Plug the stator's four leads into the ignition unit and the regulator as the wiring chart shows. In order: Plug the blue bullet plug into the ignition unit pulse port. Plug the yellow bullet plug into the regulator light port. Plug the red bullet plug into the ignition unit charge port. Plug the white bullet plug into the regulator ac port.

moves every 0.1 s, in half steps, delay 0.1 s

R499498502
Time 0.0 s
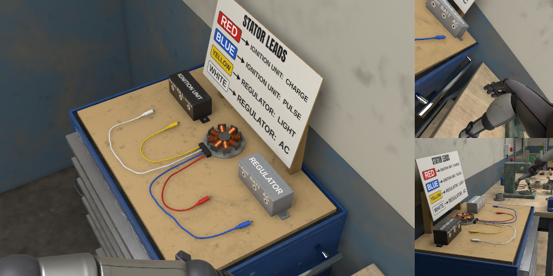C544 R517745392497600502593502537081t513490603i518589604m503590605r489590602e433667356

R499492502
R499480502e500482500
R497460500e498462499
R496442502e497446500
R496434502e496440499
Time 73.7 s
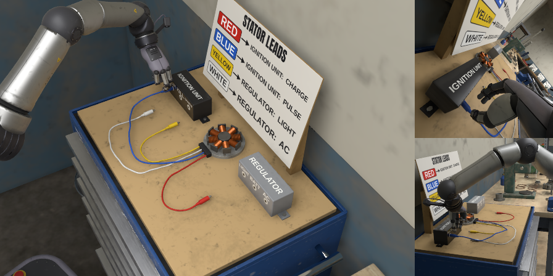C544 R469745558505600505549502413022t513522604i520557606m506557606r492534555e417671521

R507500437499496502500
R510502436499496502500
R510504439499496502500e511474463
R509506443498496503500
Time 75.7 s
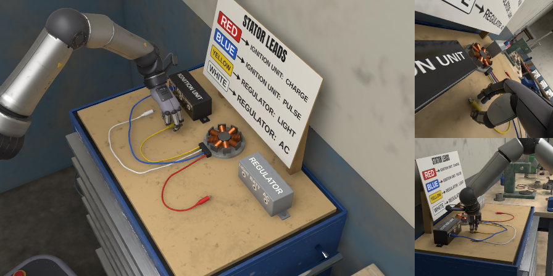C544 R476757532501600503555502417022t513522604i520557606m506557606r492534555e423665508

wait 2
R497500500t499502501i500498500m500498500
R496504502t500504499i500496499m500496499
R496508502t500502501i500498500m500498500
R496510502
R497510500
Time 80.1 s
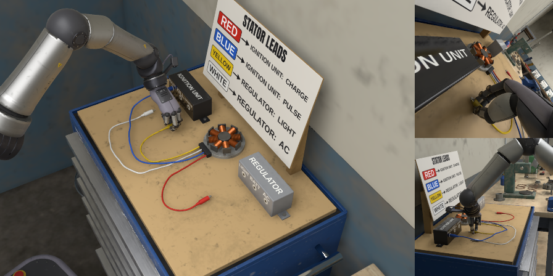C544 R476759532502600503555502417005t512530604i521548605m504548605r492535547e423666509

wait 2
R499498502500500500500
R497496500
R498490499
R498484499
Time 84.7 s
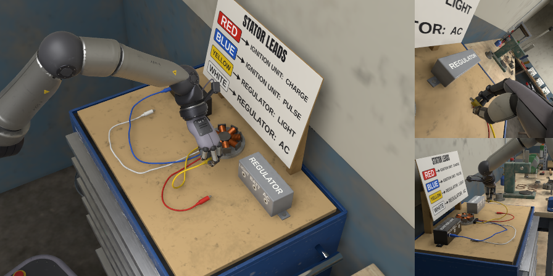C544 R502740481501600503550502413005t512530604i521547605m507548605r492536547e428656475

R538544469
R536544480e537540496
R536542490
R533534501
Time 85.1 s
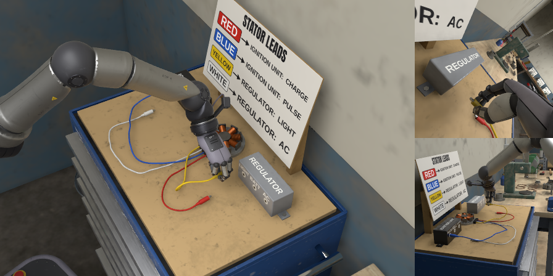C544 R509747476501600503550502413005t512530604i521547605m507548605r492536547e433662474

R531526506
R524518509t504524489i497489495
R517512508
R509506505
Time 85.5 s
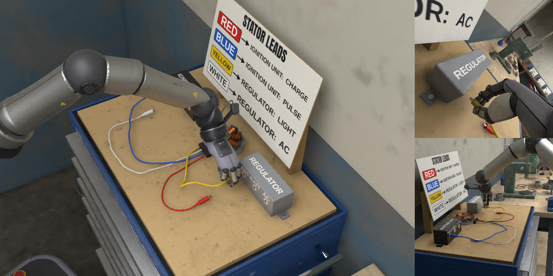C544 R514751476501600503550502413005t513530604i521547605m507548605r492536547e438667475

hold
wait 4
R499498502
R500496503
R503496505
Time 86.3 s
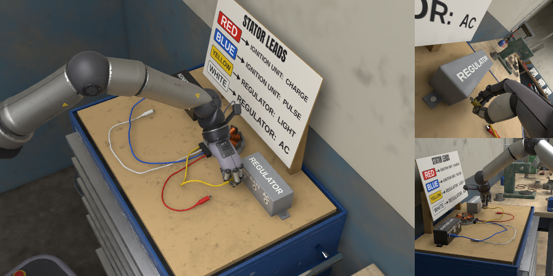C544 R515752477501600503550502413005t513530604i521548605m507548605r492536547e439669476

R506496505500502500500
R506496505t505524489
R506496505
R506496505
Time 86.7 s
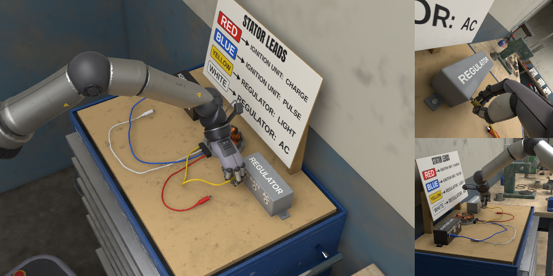C544 R516752477501600502550502413005t513530604i521548605m507548605r492536547e440670477

R505496504
R502498504499500502500
R500496503
hold
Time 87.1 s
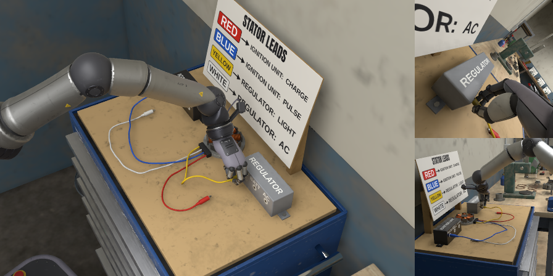C544 R517752478501600503549502413005t515530604i521548605m507547605r492536547e440671477

R500496500500500500500
hold
hold
Rt502525489i497488496
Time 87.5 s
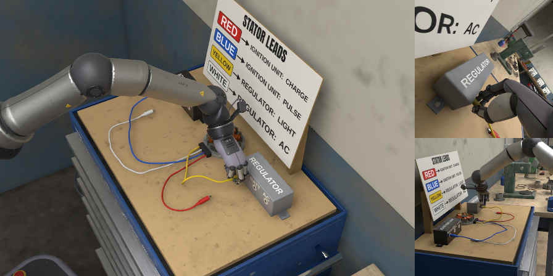C544 R517751478500600502549502413005t515530604i521548605m507547605r492536547e440671477

R497498500
hold
hold
R499500502
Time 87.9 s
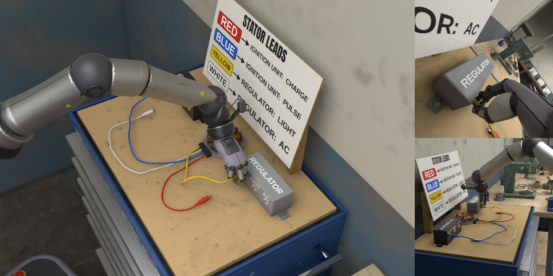C544 R517751478500600502549502413005t514530604i521548606m507547605r492536547e440671477

hold
R502500501
R503498502
hold
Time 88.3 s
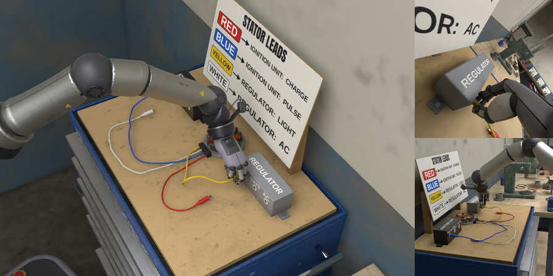C544 R517751478500600502549502413005t514530604i521548606m507547605r492536547e440671477

hold
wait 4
R500500503
R502500504
hold
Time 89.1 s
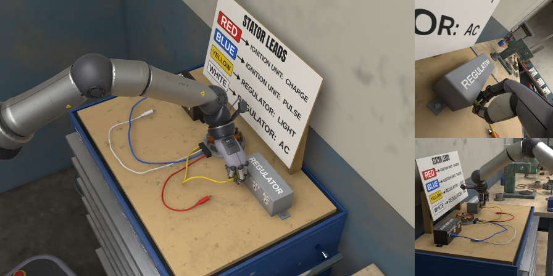C544 R518751478500600502549502413005t514530604i521548606m507547605r492536547e441672478

R502498504
hold
hold
hold
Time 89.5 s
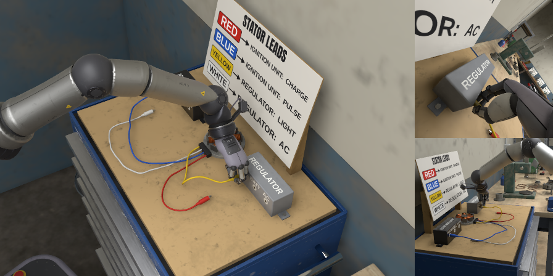C544 R518751478500600502549502413005t514530604i521548606m507547605r492536547e441672478

hold
R502498504
R503498505
hold
R505498507
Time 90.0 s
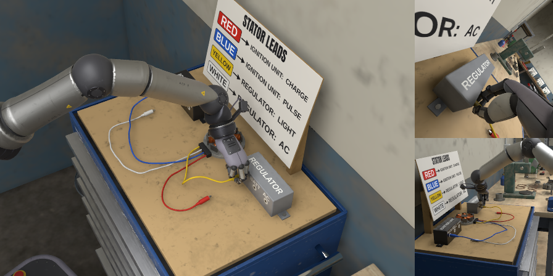C544 R518751478500600502549502413005t513530604i521548606m507547605r492536547e441672478

hold
hold
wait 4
R503500505
R505498507
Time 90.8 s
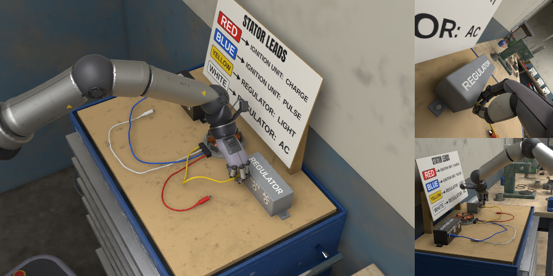C544 R518751479500600502549502413005t513530604i521547606m507547605r492536547e441672478

hold
R505498507
hold
hold
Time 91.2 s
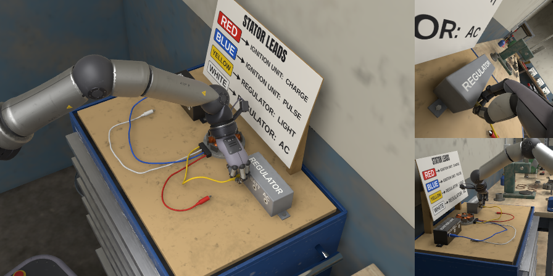C544 R518751479500600502549502413005t513530604i521547606m507547605r492536547e441673478

Rt505525489i497490496m497487493
hold
hold
Rt506525488m501488494
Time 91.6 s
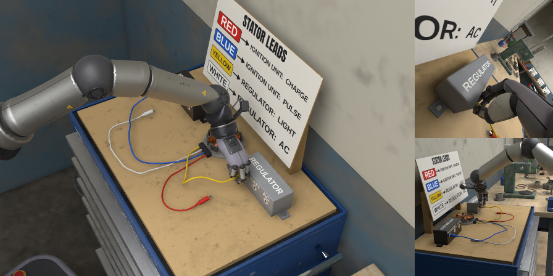C544 R519751479500600502549502413005t512530604i520548606m504547605r492536547e441673478

hold
hold
R505498507
R507498508m498487493
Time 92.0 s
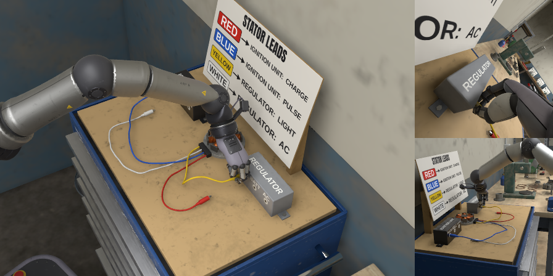C544 R519751479500600502549502413005t513530604i520548606m506548605r492536547e441673478

hold
hold
hold
hold
hold
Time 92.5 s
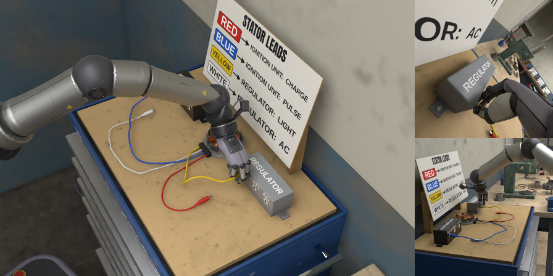C544 R519751479500600502549502413005t512530604i520548606m505548605r492536547e441673478

R508500506
R509498507
hold
hold
hold
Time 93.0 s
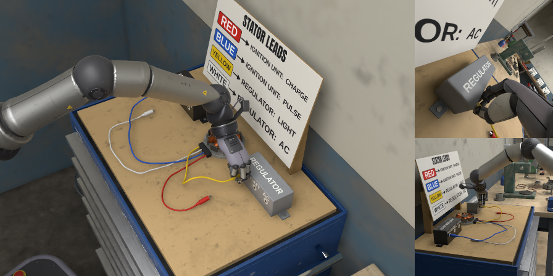C544 R519751479500600502549502413005t512530604i520548606m505548605r492536547e442673479

R507500508
hold
hold
R508498509
R510498510
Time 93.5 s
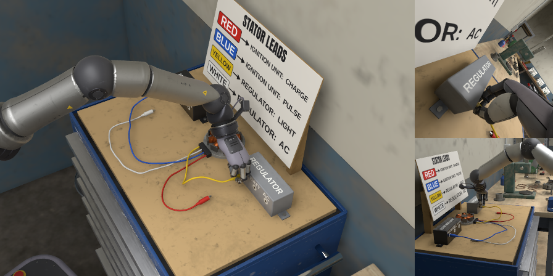C544 R519751479500600502549502413005t512530604i520548606m505548605r492536547e442673479

hold
hold
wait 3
R510500510
R511498512
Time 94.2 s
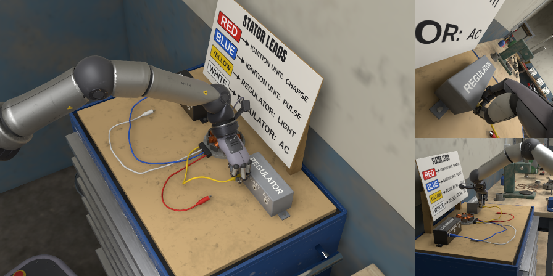C544 R519751479500600502549502413005t511530604i520548606m505548605r492536547e442674479

hold
hold
hold
hold
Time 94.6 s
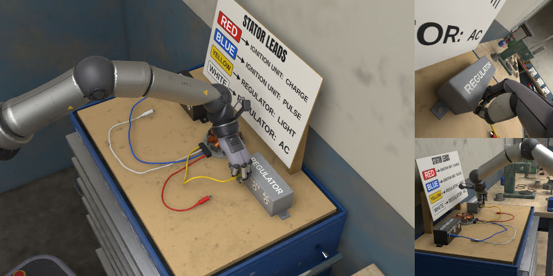C544 R520751479500600502549502413005t512530604i520548606m505548605r492536547e442674479

hold
R510500510
R511500512
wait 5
R508500509
R505502509
R504502508
R502502507
R501502506
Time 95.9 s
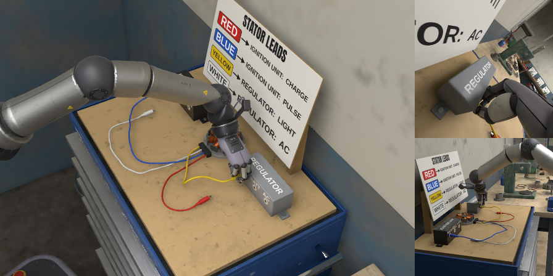C544 R519751479500600502549502413005t512530604i520548606m505548605r492536547e442674479

R499502504
R498502503
R496502502
Rt506524489i498488495
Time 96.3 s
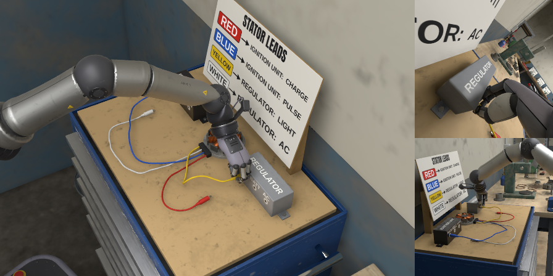C544 R519751479501600502549502413005t513530604i520548606m505548605r492536547e442673479

hold
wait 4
Rt503524489
hold
hold
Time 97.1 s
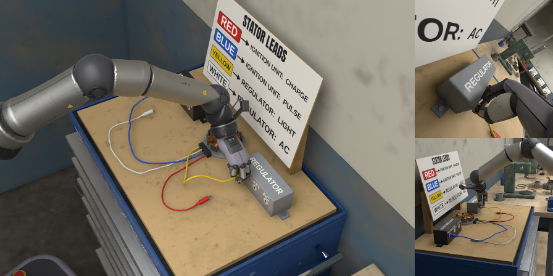C544 R519751479501600502549502413005t514530604i521548606m505547605r492536547e441673479

R497500500
R496500499
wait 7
R494500501
R493500499t502523489
hold
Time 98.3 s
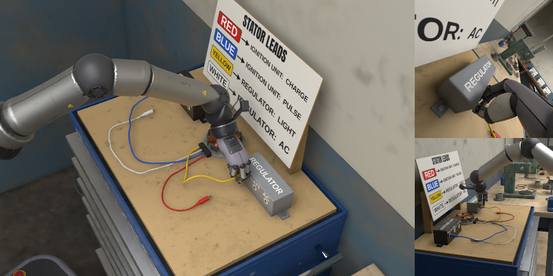C544 R519752479501600502549502413005t514530604i521548606m505547605r492536547e441672479

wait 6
R497498500500500500500
Rt501523490m499487492
hold
hold
hold
hold
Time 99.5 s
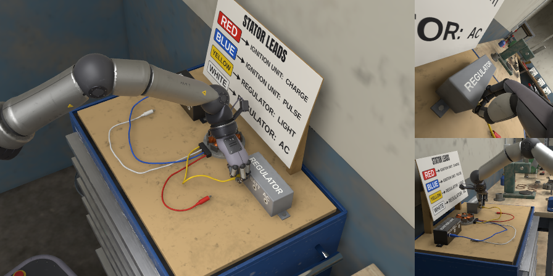C544 R519752479501600503549502413006t514530604i521548606m506547605r492536547e441672479

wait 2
Rt500517494i498492497m498491495
Rt500505499i499498499m499497499
Rt500499500i500501500m500501500
Rt500498500i500502500m501502500
R497498500t500497500i500503500m501503500
Rt500496500i500505500m501505500
Rt499493500i500508500m500508500r500499504
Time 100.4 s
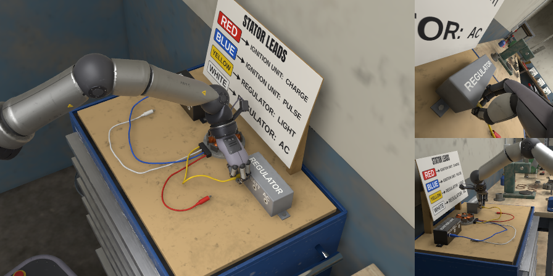C544 R519752479501600503549502413011t514527604i521551606m506550606r492536547e441672479

Rt499495500i499506500m499506500r500498505
Rr500498506
Ri499500500r500499505
Rr500500504
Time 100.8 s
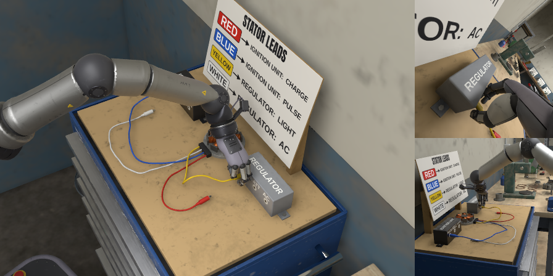C544 R519752479501600503549502413023t513522604i520558606m506557606r492534552e441672479

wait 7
R497496500
R494494498
R492490497500498500500
R491484495
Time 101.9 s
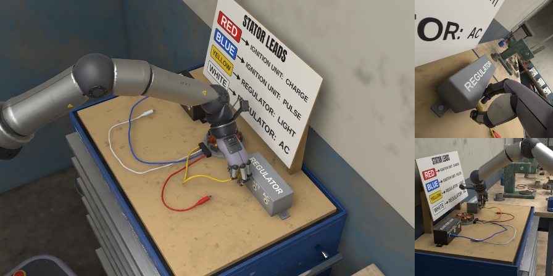C544 R519751479501600503549502413023t513521604i520557606m506557606r492534555e441672479

R491478495500496500500
R488474496
R488472496500496500500
R490476497
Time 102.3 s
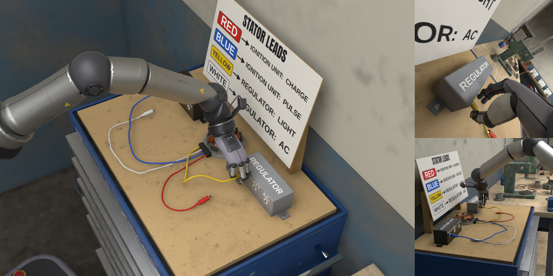C544 R518749479501600503551502414023t513521604i520557606m506557606r492534555e439670477

R491480498
R494484498500498500500
hold
hold
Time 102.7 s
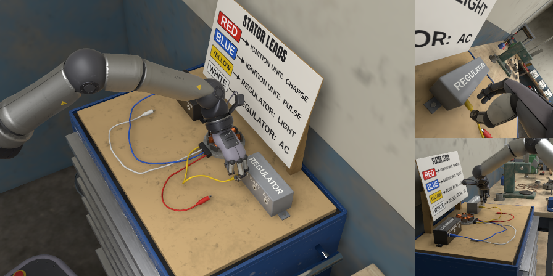C544 R517745478501600503552502415023t513521604i520557606m506557606r492534555e438667476

hold
R496498499
R491498495
R486496489501498498500
R478496480
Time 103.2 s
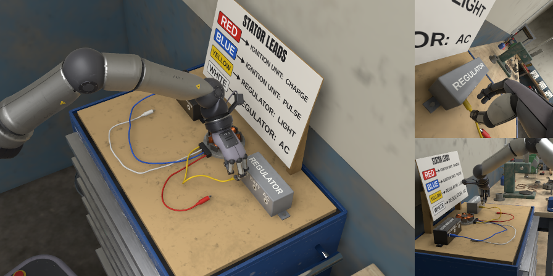C544 R516745478500600503552502415023t513521604i520557606m506557606r492534555e437667476

R471496472501496498500
R465496470
R462498470500496500500e478476473
R461498475e477476474
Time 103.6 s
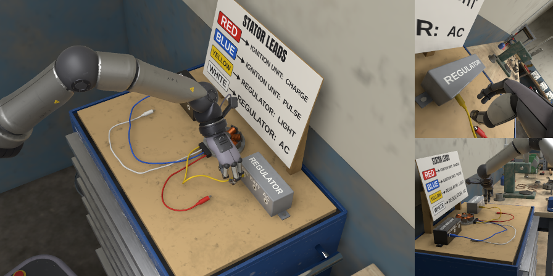C544 R513745474501600503554502416023t513521604i520557606m506557606r492534555e435663473

R460498476500496500500e477478477
R461502479500496500500e477478484
R459506480498496499500e477480487
R459514480498494499500e482482491
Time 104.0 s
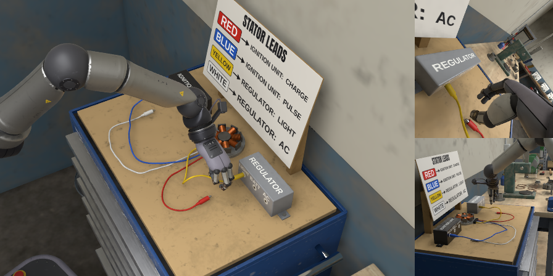C544 R507745470501600504555502417023t513521604i520557606m506557606r492534555e431659469

R461522482
R466528485500494500500
R473530489
R479532494
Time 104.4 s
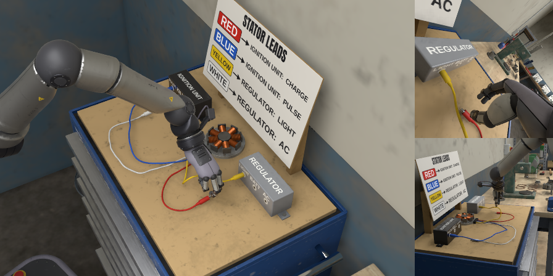C544 R501748467502600503558502418023t513521604i520557606m506557606r492534555e428657469

R485536496
R490536500
R493532502
R495524503
